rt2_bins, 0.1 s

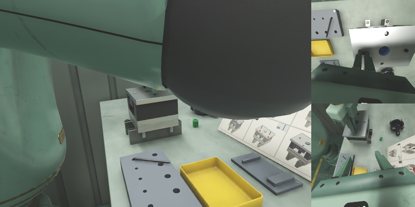R 511 -116 247, -23 67 -70, 95 32 0, 70. L 418 53 174, 0 0 -100, 27 96 0, 9. Base. Camera 265 -479 287, 26 92 -27, 95 -29 -7

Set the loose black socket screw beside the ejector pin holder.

0 128 128 128 128 128 128 94 128 128 129 128 128 128 255 128 128 128
